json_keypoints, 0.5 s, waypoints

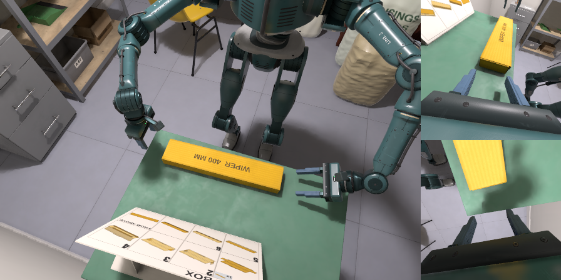R 554 -281 78, 0 3 -100, 100 5 0, 66. L 535 253 43, 14 -87 -47, -99 -16 0, 65. Base. Camera 906 110 871, -45 -20 -87, -34 94 -4
{"right": {"points": [554.0, -284.7, 197.5, 510.7, -283.8, 77.5, 597.0, -279.2, 77.5]}, "left": {"points": [518.4, 357.7, 99.2, 493.2, 246.5, 42.5, 577.0, 259.8, 42.8]}, "base": [0.0, 0.0, 0.000]}

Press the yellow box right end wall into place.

{"right": {"points": [542.5, -302.1, 252.9, 477.7, -302.4, 132.8, 607.5, -295.5, 133.1]}, "left": {"points": [510.6, 387.5, 121.2, 471.6, 267.3, 69.8, 598.2, 296.4, 69.9]}, "base": [0.1, 0.0, 0.000]}
